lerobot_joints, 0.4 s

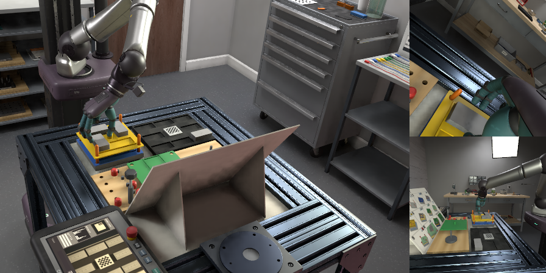R joints -49 50 -69 94 11 55 76, 544 -82 934, 1 -1 -100, 3 -100 1, 45, tips 15 17 124, 24 77 126, 6 76 125, -10 40 66, -21 39 60. Torso joints 615. Base. Camera 1597 -443 1643, -69 49 -53, 53 84 9
{"j1.pos": -48.8, "j2.pos": 50.5, "j3.pos": -69.2, "j4.pos": 94.3, "j5.pos": 11.2, "j6.pos": 54.9, "j7.pos": 75.8, "grip.pos": 46, "thumb_x.pos": 14.7, "thumb_y.pos": 16.9, "thumb_z.pos": 124.2, "index_x.pos": 24.0, "index_y.pos": 76.6, "index_z.pos": 125.6, "middle_x.pos": 6.0, "middle_y.pos": 76.4, "middle_z.pos": 124.9, "ring_x.pos": -9.5, "ring_y.pos": 39.9, "ring_z.pos": 66.1, "little_x.pos": -21.2, "little_y.pos": 38.7, "little_z.pos": 59.6, "t1.pos": 614.8, "forward.pos": 0.0, "left.pos": 0.0, "turn_left.pos": 0.0}

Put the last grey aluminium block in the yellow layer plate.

{"j1.pos": -54.4, "j2.pos": 45.9, "j3.pos": -70.0, "j4.pos": 95.7, "j5.pos": 8.3, "j6.pos": 52.8, "j7.pos": 71.4, "grip.pos": 46, "thumb_x.pos": 14.7, "thumb_y.pos": 16.2, "thumb_z.pos": 124.3, "index_x.pos": 23.9, "index_y.pos": 77.4, "index_z.pos": 125.6, "middle_x.pos": 6.0, "middle_y.pos": 76.8, "middle_z.pos": 125.0, "ring_x.pos": -9.6, "ring_y.pos": 39.9, "ring_z.pos": 66.2, "little_x.pos": -21.0, "little_y.pos": 38.7, "little_z.pos": 59.7, "t1.pos": 614.8, "forward.pos": 0.0, "left.pos": 0.1, "turn_left.pos": 0.0}
